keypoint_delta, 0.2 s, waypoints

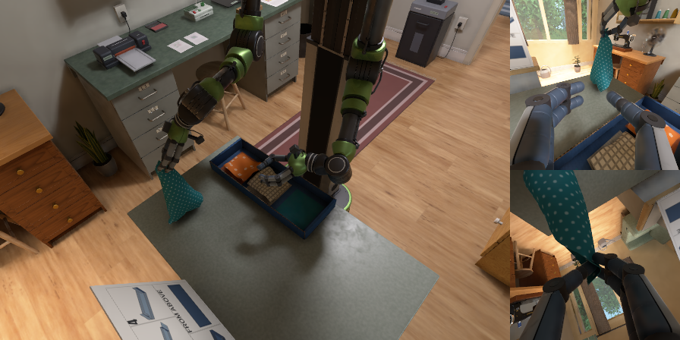R -324 691 609, -45 67 -59, 51 -35 -79, 0, tips 0 -6 146, 12 5 147, -12 4 148. L -24 761 624, -97 18 -15, -15 3 99, 32, tips 0 25 146, 12 -23 147, -12 -24 146. Base. Camera 950, -5 77 64, 100 7 0

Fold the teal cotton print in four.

R510515479499498500499498500t500511495i500491496m500490496 L499500499501499502500499502t500500500i500500500m500499500 B500500500
